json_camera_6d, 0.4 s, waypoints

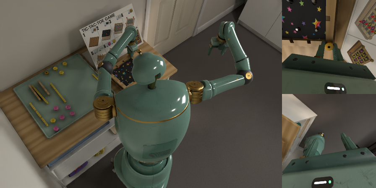R 474 -261 1585, -5 52 85, 100 -2 8, 75. L -74 -278 1733, -5 52 85, -55 -72 41, 25. Base. Camera 1386, 5 -53 -85
{"right": {"position": [0.474, -0.261, 1.585], "rotation": [-0.061, -0.852, 0.520, 0.997, -0.024, 0.078], "gripper": 0.075}, "left": {"position": [-0.074, -0.278, 1.733], "rotation": [-0.831, 0.453, -0.324, -0.554, -0.725, 0.409], "gripper": 0.025}, "base": [0.000, 0.000, 0.000]}

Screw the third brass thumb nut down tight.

{"right": {"position": [0.474, -0.260, 1.584], "rotation": [-0.061, -0.852, 0.519, 0.997, -0.024, 0.079], "gripper": 0.075}, "left": {"position": [-0.074, -0.277, 1.733], "rotation": [-0.836, 0.445, -0.320, -0.546, -0.729, 0.413], "gripper": 0.040}, "base": [0.000, 0.000, 0.000]}
